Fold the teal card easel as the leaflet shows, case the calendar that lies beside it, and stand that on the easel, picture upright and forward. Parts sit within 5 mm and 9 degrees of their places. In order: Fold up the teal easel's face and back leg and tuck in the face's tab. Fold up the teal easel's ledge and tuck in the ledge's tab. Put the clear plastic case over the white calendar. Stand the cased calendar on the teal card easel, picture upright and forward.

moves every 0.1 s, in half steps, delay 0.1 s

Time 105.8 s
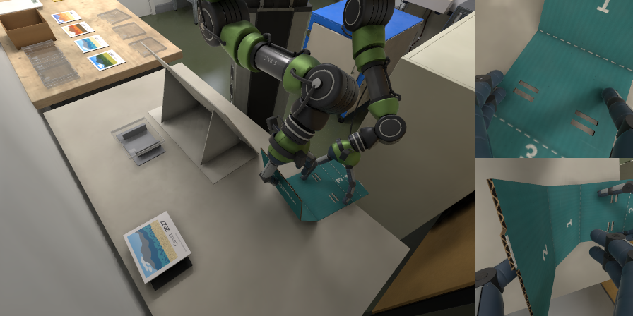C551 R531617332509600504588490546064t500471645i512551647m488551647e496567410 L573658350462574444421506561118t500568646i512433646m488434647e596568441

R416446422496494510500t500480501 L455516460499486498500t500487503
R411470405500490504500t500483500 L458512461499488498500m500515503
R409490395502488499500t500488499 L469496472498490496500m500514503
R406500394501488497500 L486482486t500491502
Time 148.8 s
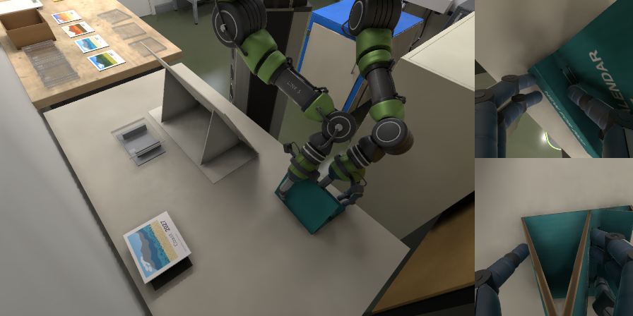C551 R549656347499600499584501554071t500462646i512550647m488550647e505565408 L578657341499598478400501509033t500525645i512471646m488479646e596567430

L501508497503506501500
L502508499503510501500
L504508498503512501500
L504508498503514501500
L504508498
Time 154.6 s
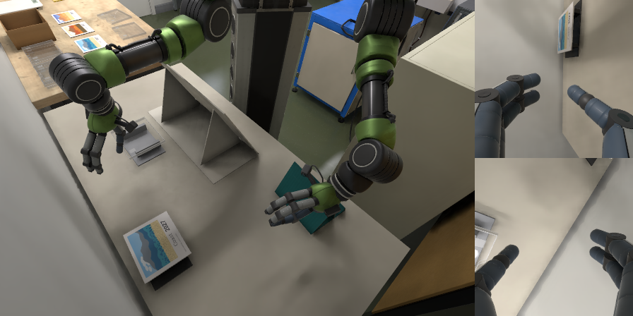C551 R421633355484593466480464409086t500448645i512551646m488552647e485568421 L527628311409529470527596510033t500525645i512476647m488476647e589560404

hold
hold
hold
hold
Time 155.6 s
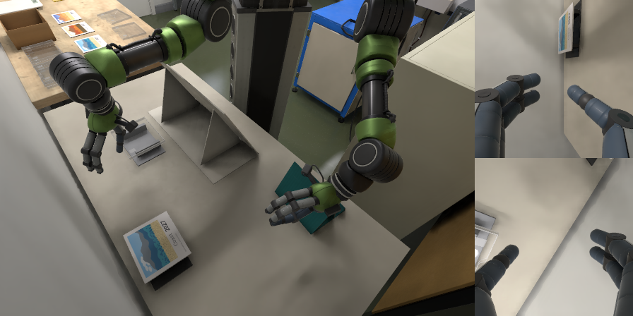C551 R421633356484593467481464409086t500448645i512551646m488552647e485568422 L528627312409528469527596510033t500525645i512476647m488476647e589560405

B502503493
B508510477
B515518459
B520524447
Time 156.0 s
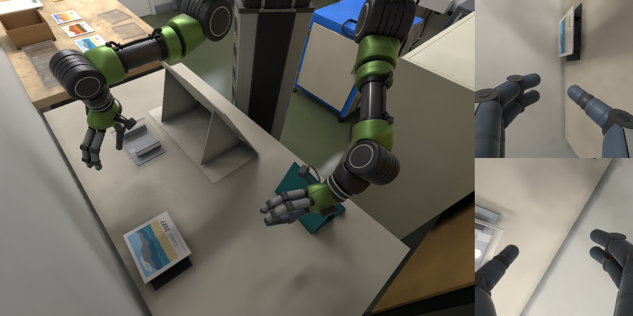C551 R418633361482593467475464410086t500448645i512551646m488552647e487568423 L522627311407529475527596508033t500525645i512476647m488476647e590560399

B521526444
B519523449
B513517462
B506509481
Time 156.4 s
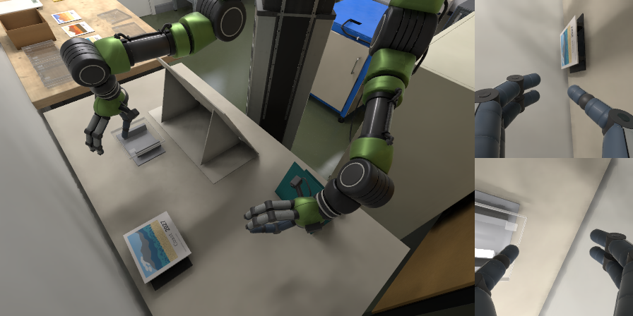C551 R419632372477593471462464415086t500448645i512551646m488552647e494568424 L514627306405528489528596505033t500525645i512476647m488476647e592560386

hold
hold
hold
L502500499
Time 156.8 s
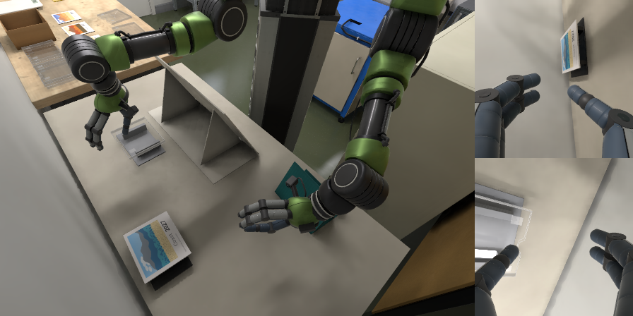C551 R417633374477593471461464415086t500448645i512551646m488552647e495568424 L512627308405529490528596504033t500525645i512476647m488476647e592560386

hold
hold
hold
hold
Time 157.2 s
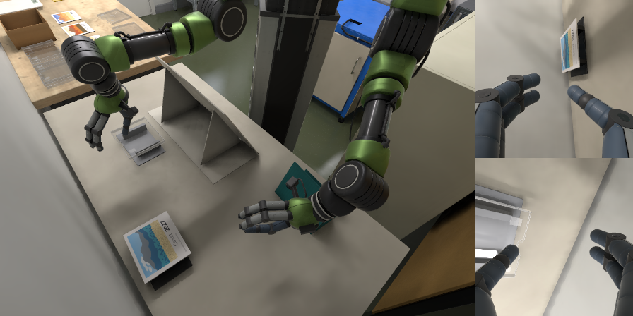C551 R418632373477593471461464415086t500448645i512551646m488552647e495568424 L513627307405528490528596504033t500525645i512476647m488476647e592560385

hold
R506500519500518496500t500494500i500506500m500506500 L503516529492514497500
R512504538501536491500t500485500i500515500m500514500 L506532550486528493500
R512516575508548488500t500478500i500521500m500517501 L507532547488528492500
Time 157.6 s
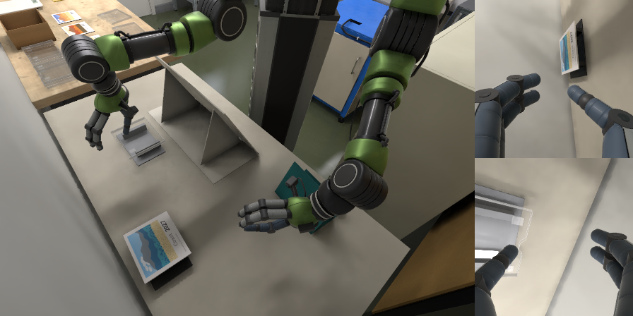C551 R418633376477593473454465419098t500442646i512557647m488557647e495568424 L513630311405530495530595499033t500525645i512476647m488476647e592560386

R506530608515550489500t500484500i500516500 L505518528
R503542631520548485500t500491500i500509500m500510500
R503546633518546486500t500497500i500503500
R506534597512532488500 L501498502498500501500
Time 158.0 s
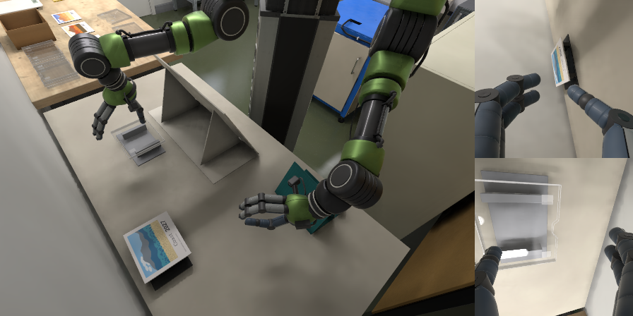C551 R419639395478597488430476432126t500425646i512574647m488573647e496568425 L513632314405532501532595494033t500525645i512476647m488476647e592560386

R504518552
hold
R502500506502502499500
R503498501
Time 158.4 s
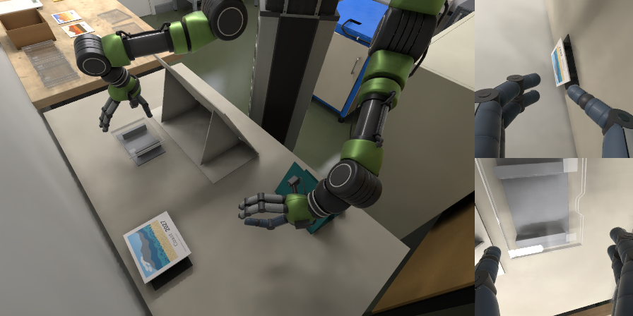C551 R419642402480598492425480437126t500425646i512574647m488574647e496568425 L513632314405532501531595494033t500525645i512476647m488476647e592560386

hold
L502498504t500522500i500512499m500512499
Li500519494m500519494
Li500519493m500519493
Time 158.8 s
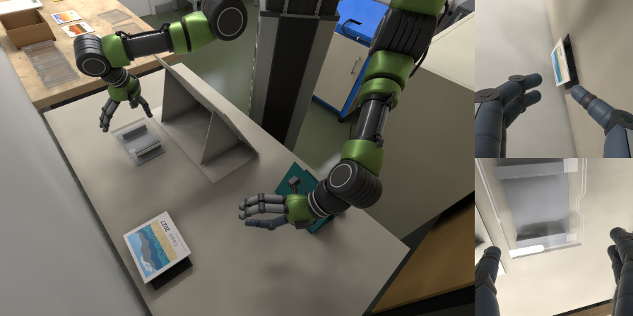C551 R419642402481598492425480437126t500425646i512574647m488574647e496568425 L513632314405532501531595494039t500540646i512485645m488485645e592560386

Li500518492m500518492
Lt500502500i500517491m500517491
Li500514491m500514491
hold
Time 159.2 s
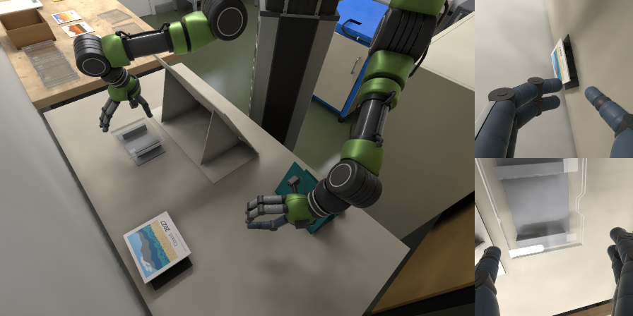C551 R419641402481598492425480437126t500425646i512574647m488574647e496568425 L513632314405532501531595494024t500547645i512506635m488506635e592560386

hold
hold
hold
R502514504504500494500
R502530504506498489500
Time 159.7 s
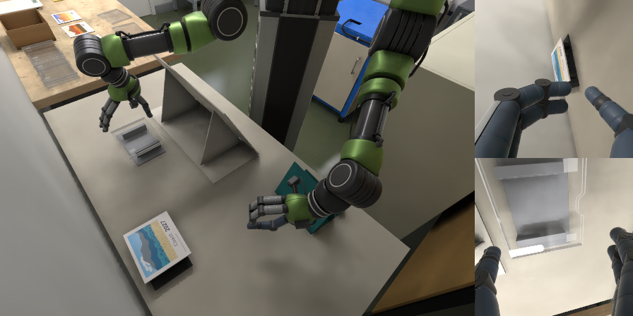C551 R419642402481598493425481437126t500425646i512574647m488574647e495568425 L513632314405532501531595494021t500547646i512509631m488509632e592560386

R500542504509498485500
R499542503509498485500
R499536503510500487500
R501528502508500488500
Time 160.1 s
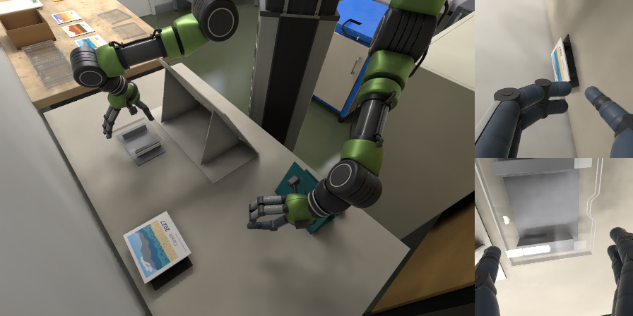C551 R419648402489599497424490436126t500425646i512574647m488574647e490568423 L513632314405532501531595494021t500547646i512509631m488509632e592560386

R503524501507500491500
R502520499506500493500
R503514501
R501506502501500497500
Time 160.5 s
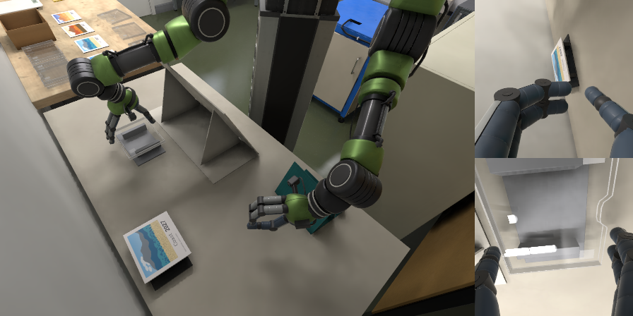C551 R419653402494600502424497436126t500425646i512574647m488574647e484567420 L513632314405532501531595494021t500547646i512509631m488509632e592560386

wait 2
R503498501
hold
Rt500509500i500491500m500492500
Rt500512500i500488500m500488500
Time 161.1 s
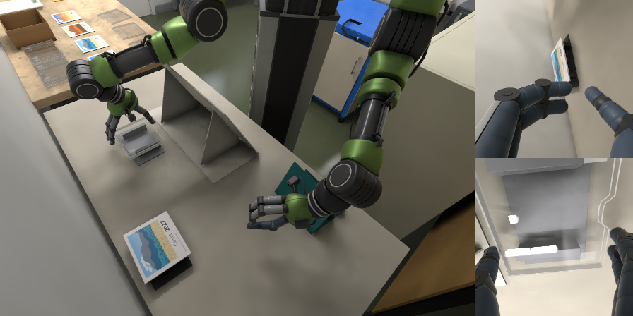C551 R419653402495600502424497436126t500425646i512574647m488574647e483567420 L513632314405532501531595494021t500547646i512509631m488509632e592560386

Rt500511499i500489499m500490499
Rt500501501i500500501m500502500
Rt500505504i500497503m500499503
Rt500510505i500493504m500494504
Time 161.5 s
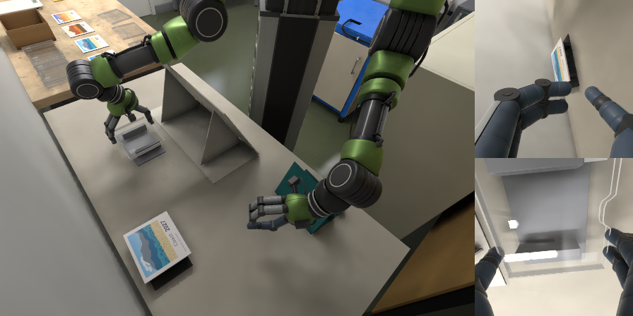C551 R419653402495600502424497436123t500429645i512569646m488570646e483567420 L513632314405532501531595494021t500547646i512509631m488509632e592560386

Ri500490503m500491503
Rt500511502m500490502
Ri500490502m500491502
Rt500510503
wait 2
R501484502496500506500
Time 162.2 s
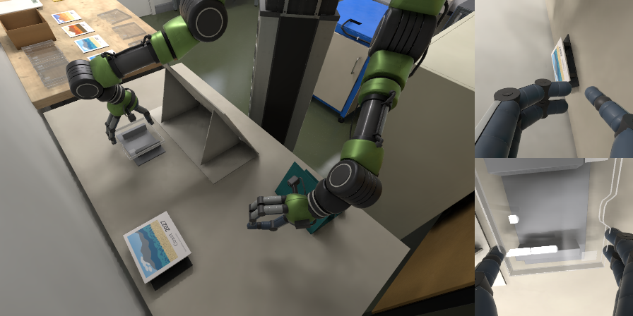C551 R419653402495600502424497436121t500430646i512568647m488569648e483567420 L513632314405532501531595494021t500547646i512509631m488509632e592560386

R501468502490500513500
R498456501486500519500
R499452498484500520500
R504458483488500518500
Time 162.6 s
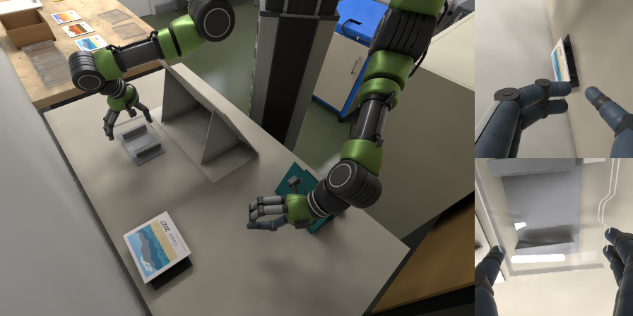C551 R418648402487599496424487436121t500430646i512568647m488569647e490568423 L513632314405532501531595494021t500547646i512509631m488509632e592560386

R512468462492502516500
R522482428498504512500
R533492402503506507500
R546500386503508503500
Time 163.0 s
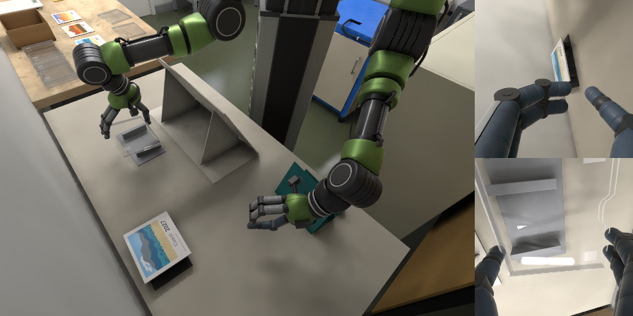C551 R421644392479598494424480438121t500430646i512568647m488569647e494568424 L513632315405532501531595494021t500547646i512509631m488509632e592560386

R556504384501514502500
R564508389495520498500
R567508396491526495500
R570508402485532491500
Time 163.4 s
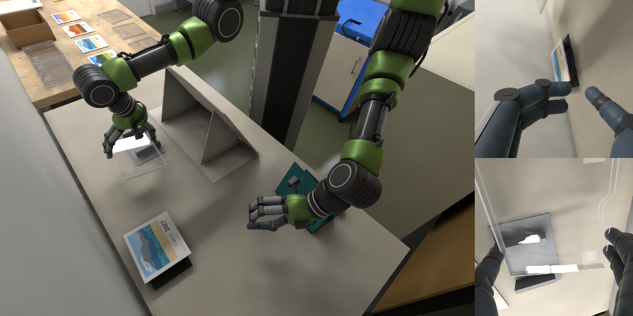C551 R431645373478597496418479446121t500430646i512568647m488569647e492568421 L513632314405532501531595494021t500547646i512509631m488509632e592561386

R568506409482538488500
R568504413481542486500
R568504418480544484500
R567500422482544482500
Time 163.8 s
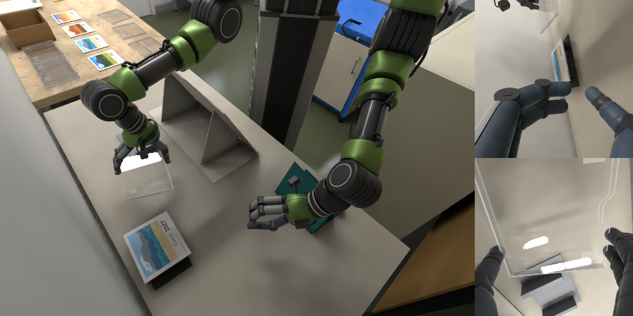C551 R442646358483598491407481468121t500430646i512568647m488569647e491568420 L513632314405532501531595494021t500547646i512509631m488509632e592561386

R569496426483544481500
R575490425487540479500
R586486425492536482500
R597480425499530483500
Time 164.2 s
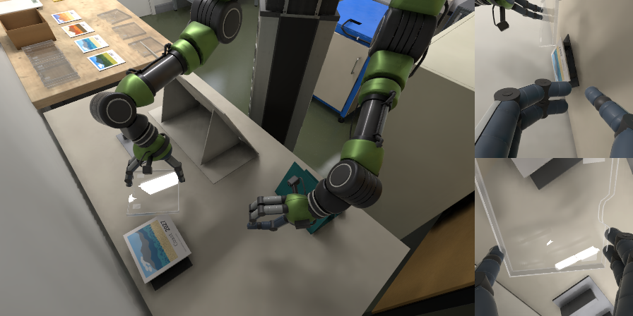C551 R455645345491599488401490491121t500430646i512568647m488569647e492568418 L513632314405532501531595494021t500547646i512509631m488509632e592561386

R604476428502524484500
R612472436508516488500
R618470444510510492500
R623468451513504495500
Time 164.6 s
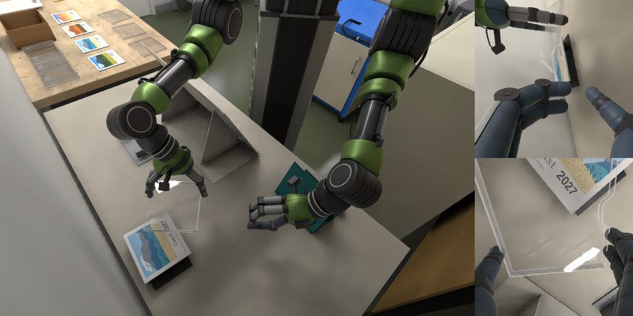C551 R473642334496600493400496502121t500431646i512568647m488569647e493567416 L513632314405532501531595494021t500547646i512509631m488509632e592561386

R619472457513502495500
R585480471
hold
R516494498
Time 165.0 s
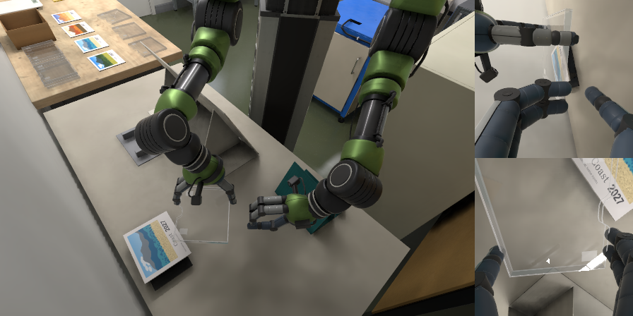C551 R488638329498600499400498503121t500431646i512568647m488569647e494567412 L513632314405531501531595494021t500547646i512509631m488509632e592561387

R503496501500500500500
hold
R501498502500500500500
hold
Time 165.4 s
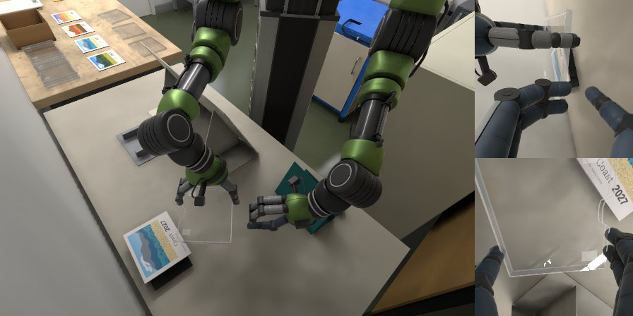C551 R489638329498600499400498503121t500431646i512568647m488569647e494567412 L513632315405532501531595494021t500547646i512509631m488509632e592561387

L493500503502500499500
L473506507504500500500
L456508508506500500500
L447506509507500501500
L449504508506500500500
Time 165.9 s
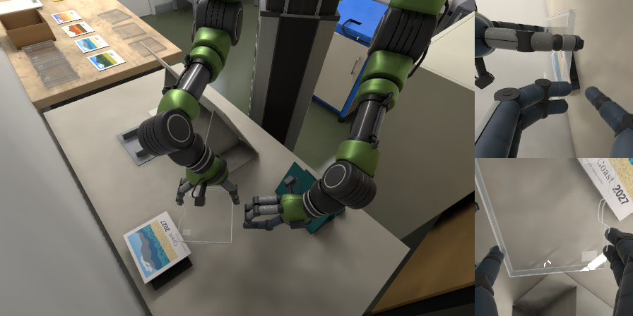C551 R489638329498600499400498503121t500431646i512568647m488569647e494567412 L508633315405531502531595496021t500547646i512509631m488509632e589558383

L453502507
L458500504
L467502505
L478502505
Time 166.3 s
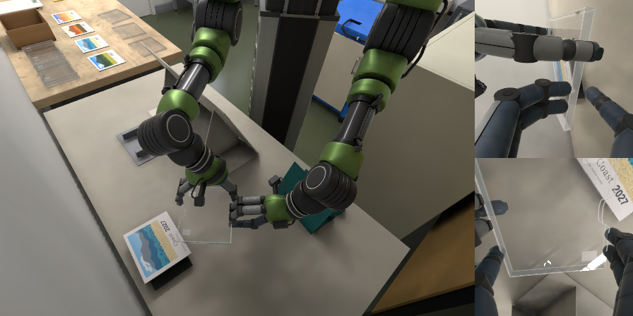C551 R489638329498600499400498503121t500431646i512568647m488569647e494567412 L501634316405531502531595498021t500547646i512509631m488509632e585556380

L488502503
hold
hold
hold
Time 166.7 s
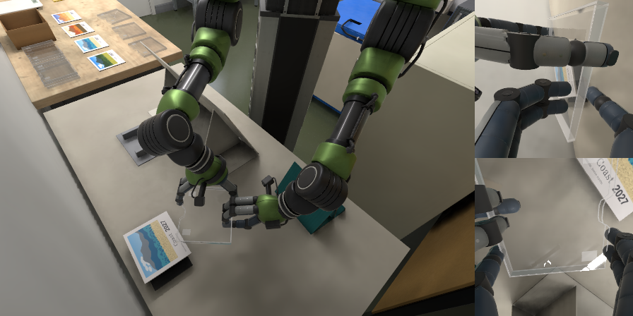C551 R489638329498600499400498503121t500431646i512568647m488569647e494567412 L498635316405531502531595498021t500547646i512509631m488509632e582554378

hold
Lt500480500i500504495m500504495
Lt500482502
Lt500482501
Lt500483500i500502497
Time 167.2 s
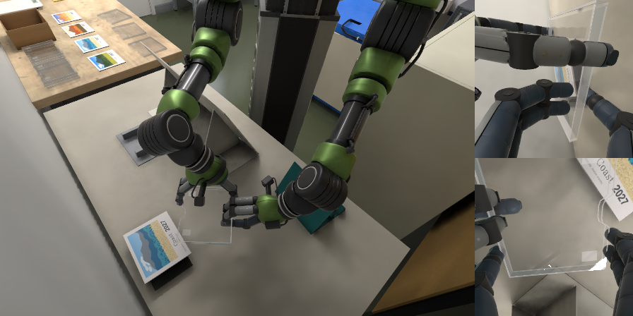C551 R489638329498600499400498503121t500431646i512568647m488569647e494567412 L498635316405532502532595498004t500533647i512511628m488512628e583554378

Lt500481499i500504495m500502497
L502498504t500482498i500506493m500504495
Li500509491m500507493
Li500512489m500511490
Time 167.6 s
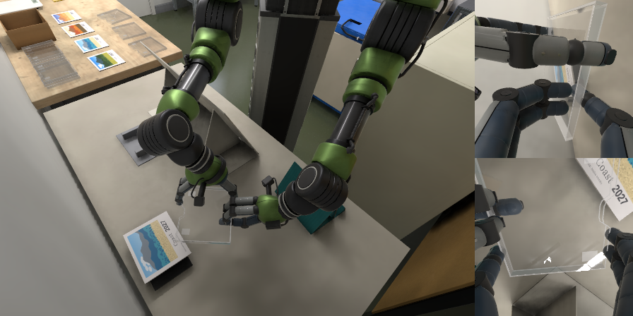C551 R489638329498600499400498503121t500431647i512568647m488569647e494567412 L498635316405532502532595498002t500529649i512510628m488509628e583554378

Lm500512489
hold
Rt500509502i500489503
hold
hold
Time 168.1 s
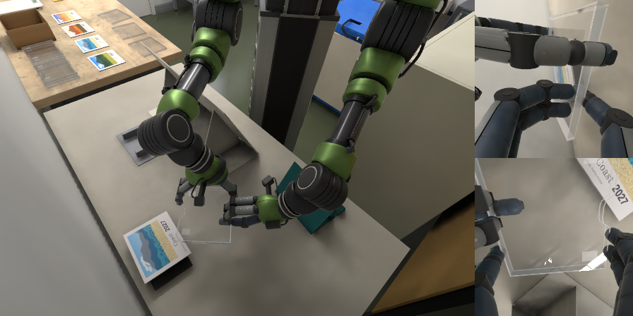C551 R489638329498600499400498503120t500431646i512568647m488569647e494567412 L498635316405532502532595498002t500531649i512512626m488512625e583554378

Rt500504501i500495501m500496501
Rt500500501i500500499m500500501
Rt500498500i500502500m500502500
Rt500497500i500503500m500502500
Rt500498500i500502501
hold
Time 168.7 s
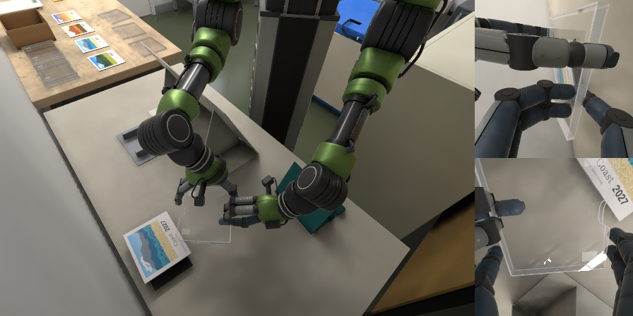C551 R489638329498600499400498503126t500428646i512572647m488572647e494567412 L498635316405532502532595498002t500531649i512512625m488512625e583554378

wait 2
R501494502
R501484502t500499500i500501500m500501500
R501470502t500498500
R501460502i500501500m500501500
R501452502t500499499m500501500
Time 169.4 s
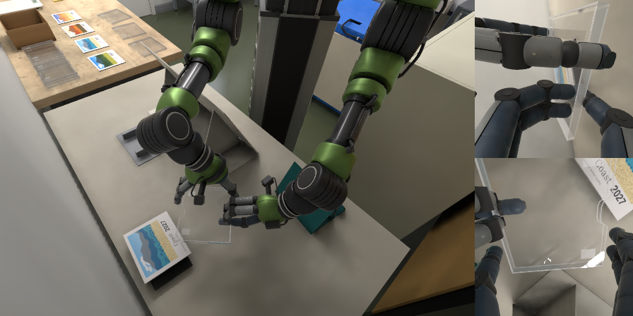C551 R489635328498600499400498503126t500426646i512573647m488573647e494567413 L498635316405532502532595498002t500531649i512512625m488512625e583554378

R500448504
R500456504
Rt500499500
R501488502
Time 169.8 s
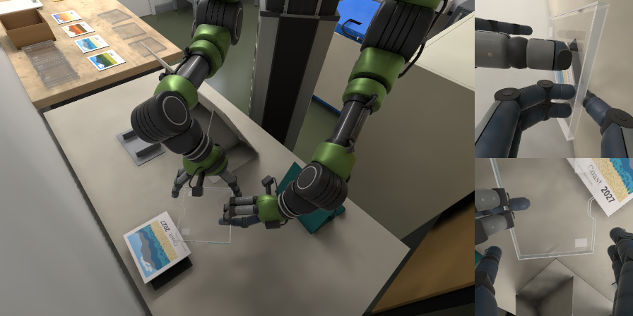C551 R488627329498600499400498503126t500426645i512574647m488574647e494567414 L498635316405532502532595498002t500531649i512512625m488512625e583554378

hold
hold
hold
R498474505503502501500 L502502495508482503500
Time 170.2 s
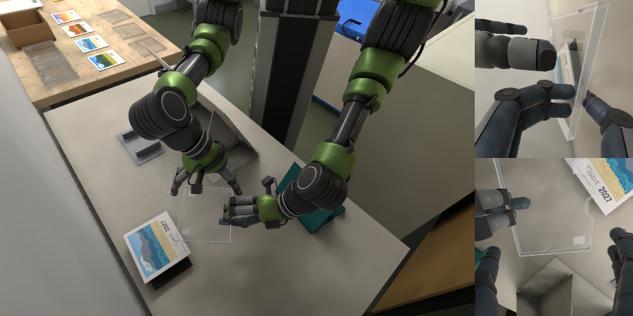C551 R488627329498600499400498503126t500425646i512574647m488574647e494567414 L498635316405532502532595498002t500531649i512512625m488512625e583554378

R491454510505508502500 L502508490516466506500
R475458523515522505500 L507514486518452508500
R457480537525538507500 L508518484518446508500
R440508542532554508500 L513520484511444506500
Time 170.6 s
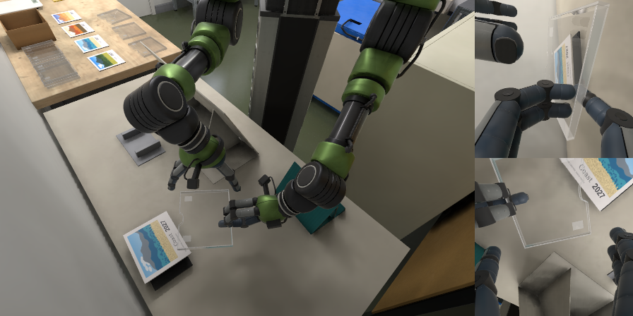C551 R487622330497600502400497508126t500425646i512574647m488574647e494567414 L498636314405530490529595509002t500531649i512512625m488513625e583556380

R432524539532566508500 L514522488506444504500
R433534526525574509500 L514520503493446503500
R438538508516578508500 L509514522483448501500
R443536489504580509500 L500506552478460498500
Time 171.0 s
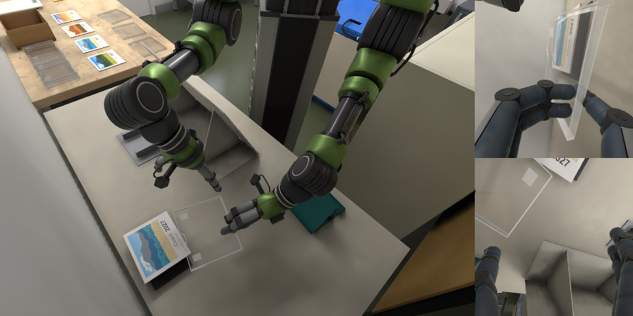C551 R474625336497597522412487545126t500425646i512574647m488574647e492567413 L500640311414528458521596521002t500531649i512513625m488513625e587561392

R448534474495582509500 L492500579481470497500
R449530461487582510500 L488506596491480493500
R448526448480580510500 L491516599500486489500
R449520439476578510500 L495526576504490490500
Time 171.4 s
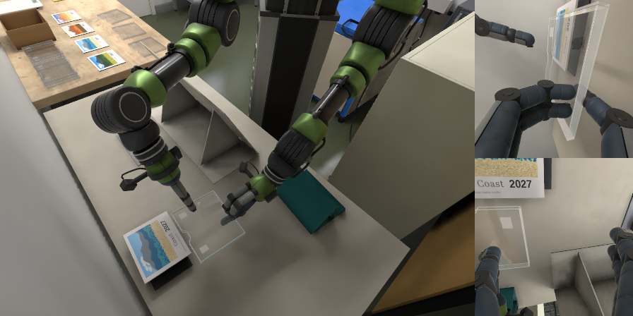C551 R466631333503598522438485577126t500425646i512574647m488574647e491567412 L499641321422526442520597516002t500531649i512513625m488513625e591565403

R448514437474578511500 L497532549505494491500
R449510441475578513500 L494538522
R452508446479578513500 L492536506
R456512462488570512500 L494526500
